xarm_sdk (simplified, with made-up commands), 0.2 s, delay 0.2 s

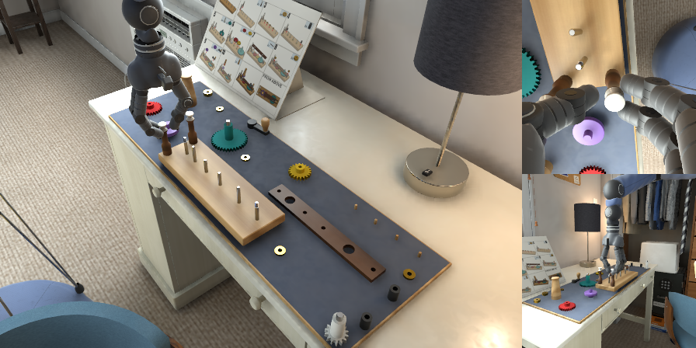R 576 -104 121, 0 0 -100, -100 0 0, 19, tips 0 -22 177, 15 20 178, -15 20 178. Base. Camera 402 -949 701, 33 67 -66, 89 -45 -1
arm.set_servo_cartesian([576.3, -104.0, 121.1, -180.0, -0.1, -89.8])
arm.set_gripper_position(107)
arm.move_thumb(0.0, -21.7, 176.8)
arm.move_index(15.2, 20.1, 178.0)
arm.move_middle(-15.2, 19.7, 177.8)
base.move(0.0, 0.0, 0.0)

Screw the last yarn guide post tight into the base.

arm.set_servo_cartesian([575.2, -101.1, 121.8, -180.2, 0.1, -50.3])
arm.set_gripper_position(108)
arm.move_thumb(0.0, -22.5, 176.7)
arm.move_index(15.2, 20.4, 177.8)
arm.move_middle(-15.2, 19.8, 177.7)
